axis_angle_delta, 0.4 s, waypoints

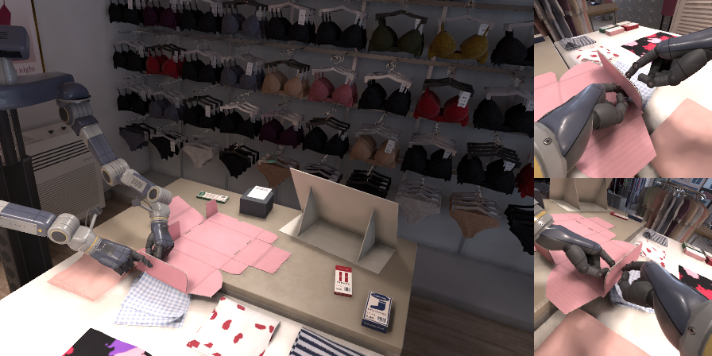R 667 -97 32, 5 40 -92, 97 22 15, 0, tips 33 78 95, 29 111 121, 6 40 64, -9 37 59, -22 38 55. L 670 -24 4, -14 -51 -85, -96 29 -1, 0, tips 33 -78 94, 30 -109 121, 6 -40 64, -10 -37 59, -22 -38 55. Base. Camera 1460 -783 820, -40 82 -41, 88 46 7

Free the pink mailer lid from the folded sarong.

right position: 0.1 1.8 0.0; rotation: -0.98 -0.17 0.06 3.9; thumb: 0.0 0.0 0.0; index: 0.6 0.3 -0.2; middle: 0.0 0.0 0.0; ring: 0.0 0.0 0.0; little: 0.0 0.0 0.0
left position: -0.3 -0.4 0.3; rotation: -0.28 0.91 -0.31 6.3; gripper: 0.0; thumb: 0.0 -0.1 0.0; index: 0.5 0.4 0.1; middle: 0.0 0.0 0.0; ring: 0.0 0.0 0.0; little: 0.0 0.0 0.0
base: 0.0 0.0 0.0
